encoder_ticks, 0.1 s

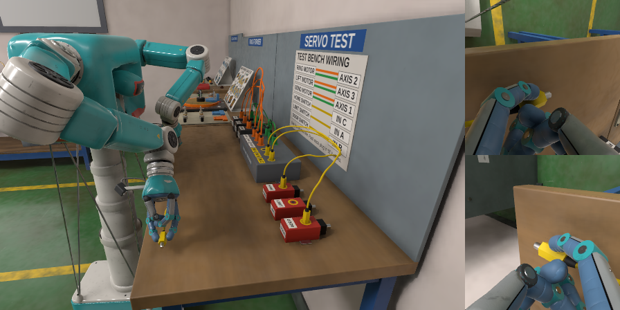R joints 50 80 -85 131 44 -100 21, 299 -479 873, 7 -65 -76, 65 60 -46, 0, tips 0 26 78, 18 0 126, 0 19 126, 15 0 92. L joints 91 10 -105 108 98 -91 76, 234 109 872, -8 59 -80, -77 48 43, 0, tips 0 -26 79, 14 0 125, 0 -21 126, 15 0 93. Torso joints 480. Base. Camera 426 -950 1256, 5 92 -39, 100 -5 0
2620,2956,1078,3536,2545,911,2288,0,0,26,78,18,0,126,0,19,126,15,0,92,3081,2161,857,3282,3162,1012,2917,0,0,-26,79,14,0,125,0,-21,126,15,0,93,480,0,0,2048

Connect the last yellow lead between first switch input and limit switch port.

2640,2979,1104,3543,2596,920,2269,0,0,23,85,8,0,122,0,8,122,20,0,81,3095,2192,882,3299,3174,1016,2922,0,0,-23,85,8,-2,122,1,-9,122,18,0,84,480,0,0,2048
